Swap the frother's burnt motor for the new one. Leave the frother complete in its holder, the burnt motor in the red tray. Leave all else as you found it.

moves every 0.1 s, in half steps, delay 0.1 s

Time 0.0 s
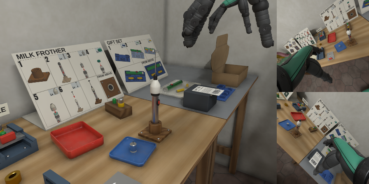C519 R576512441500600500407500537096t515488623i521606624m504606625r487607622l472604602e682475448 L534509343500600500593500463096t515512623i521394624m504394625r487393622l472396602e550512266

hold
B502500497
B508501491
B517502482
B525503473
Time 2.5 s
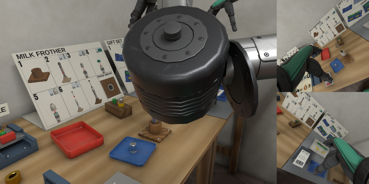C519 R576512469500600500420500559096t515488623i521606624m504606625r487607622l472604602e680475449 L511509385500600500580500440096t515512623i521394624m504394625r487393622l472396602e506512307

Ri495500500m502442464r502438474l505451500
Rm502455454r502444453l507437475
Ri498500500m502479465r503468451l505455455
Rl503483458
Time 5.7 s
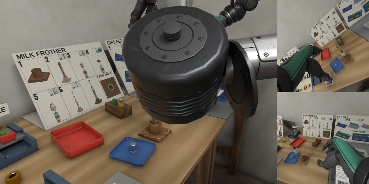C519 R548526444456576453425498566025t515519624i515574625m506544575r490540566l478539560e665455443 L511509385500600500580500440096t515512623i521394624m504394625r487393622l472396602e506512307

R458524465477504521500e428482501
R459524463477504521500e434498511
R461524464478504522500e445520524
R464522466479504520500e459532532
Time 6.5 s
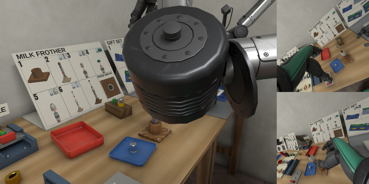C519 R532534429436543437429498571025t515519624i515574625m506544575r490540566l478539560e643460451 L511509385500600500580500440096t515512623i521394624m504394625r487393622l472396602e506512307

R472518473482502515500e470560529
R473516475483502514500e480558528
R475510479487502511500e476550519
R485508487492502507500
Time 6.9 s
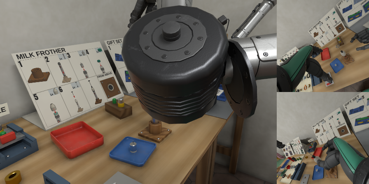C519 R526537424431529434431500572025t515519624i515574625m506544575r490540566l478539560e637470456 L511509385500600500580500440096t515512623i521394624m504394625r487393622l472396602e506512307

hold
hold
hold
R494502494t500503500i500498500
R486506488t500505500i500496500
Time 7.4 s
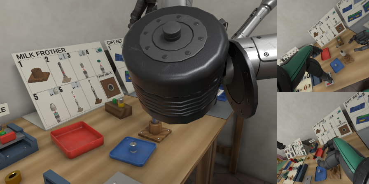C519 R524538423430526433431500572025t515519624i515574625m506544575r490540566l478539560e635474458 L511509385500600500580500440096t515512623i521394624m504394625r487393622l472396602e506512307

R481508480
R481508480t500504500i500496500e478508499
R480508479t500503500i500496500e478518502
R477506480t500503500e475516500
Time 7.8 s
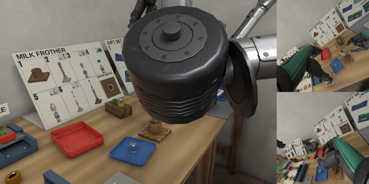C519 R521539419430526433431500572018t515524624i516571625m506544575r490540566l478539560e630475457 L511509385500600500580500440096t515512623i521394624m504394625r487393622l472396602e506512307

R477506480t500503500i500496500e469506494
R477508480t500509498i500491498m500500499r500500499l500500499e472510496
R479510481t499501500i499499500l501500500e476518498
R480508482t500506499i500494499e479522500
